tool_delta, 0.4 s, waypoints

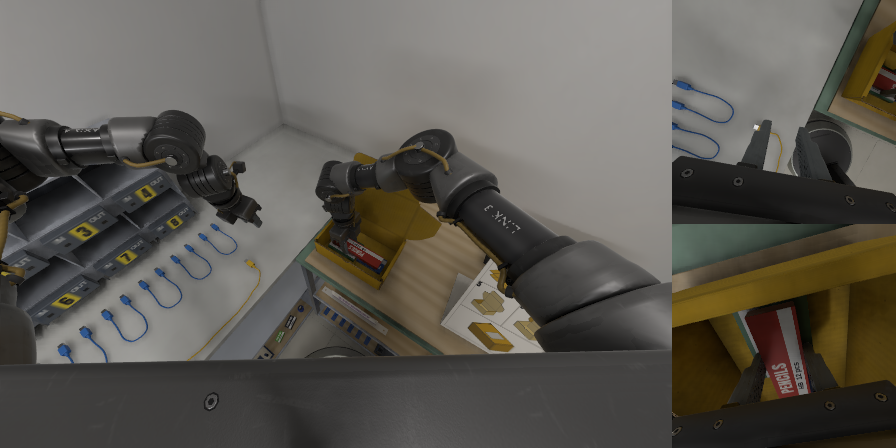R 48 672 391, 17 98 -12, 57 0 82, 45. L -236 506 373, 9 97 21, 91 0 -41, 32. Base. Head -1 54. Camera 712, 0 81 58, 100 0 0

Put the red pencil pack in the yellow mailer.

R500500500500500500522 L500500500 B500500500
